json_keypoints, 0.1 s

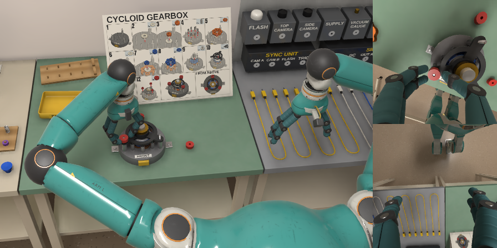R 346 -136 205, 0 0 -100, 0 100 0, 126, tips 0 -75 146, 12 74 147, -12 74 147. L 491 326 91, -1 3 -100, 36 -93 -4, 25, tips 0 22 145, 12 -21 146, -12 -21 146. Base. Camera -418 302 1081, 68 -12 -72, -13 -99 4
{"right": {"points": [346.1, -136.1, 325.4, 346.0, -209.1, 205.3, 346.1, -63.0, 205.4], "thumb": [0.0, -74.9, 145.6], "index": [11.5, 73.6, 146.7], "middle": [-11.5, 73.6, 146.7]}, "left": {"points": [491.9, 321.7, 211.3, 499.0, 304.5, 90.5, 482.7, 347.0, 92.1], "thumb": [0.0, 21.9, 145.1], "index": [11.5, -20.7, 146.2], "middle": [-11.5, -20.7, 146.4]}, "base": [0.0, 0.0, 0.000]}

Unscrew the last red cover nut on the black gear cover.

{"right": {"points": [346.1, -135.9, 325.4, 346.1, -208.9, 205.4, 346.2, -62.8, 205.5]}, "left": {"points": [489.5, 320.9, 211.0, 486.6, 303.1, 90.1, 493.0, 348.4, 92.0], "thumb": [0.0, 22.0, 145.1], "index": [11.5, -20.8, 146.2], "middle": [-11.5, -20.8, 146.3]}}
